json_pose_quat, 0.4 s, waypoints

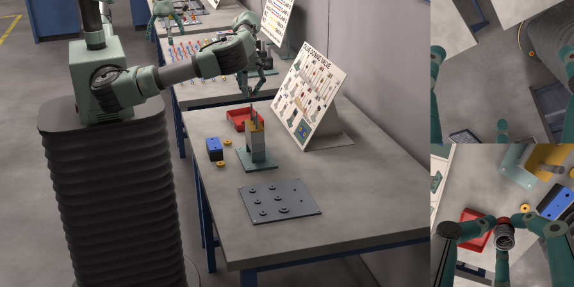R 511 -77 198, 0 0 -100, -100 8 0, 23, tips 0 -17 146, 18 10 146, -18 10 146. L 304 337 323, 0 0 -100, 0 -100 0, 142, tips 0 82 147, 71 -41 147, -71 -41 147. Base. Camera 21 -1684 864, 19 87 -45, 97 -25 -7
{"right": {"position": [0.511, -0.077, 0.198], "rotation": [0.002, -0.678, 0.735, -0.001], "gripper": 0.023, "thumb": [0.000, -0.017, 0.146], "index": [0.018, 0.010, 0.146], "middle": [-0.018, 0.010, 0.146]}, "left": {"position": [0.304, 0.337, 0.323], "rotation": [0.002, 1.000, 0.001, 0.000], "gripper": 0.142, "thumb": [0.000, 0.082, 0.147], "index": [0.071, -0.041, 0.147], "middle": [-0.071, -0.041, 0.147]}, "base": [0.000, 0.000, 0.000]}

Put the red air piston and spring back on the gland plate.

{"right": {"position": [0.495, -0.156, 0.232], "rotation": [0.000, -0.678, 0.735, 0.000], "gripper": 0.008, "thumb": [0.000, -0.011, 0.143], "index": [0.009, 0.005, 0.141], "middle": [-0.009, 0.005, 0.141]}, "left": {"position": [0.305, 0.337, 0.323], "rotation": [0.001, 1.000, 0.001, -0.001]}}
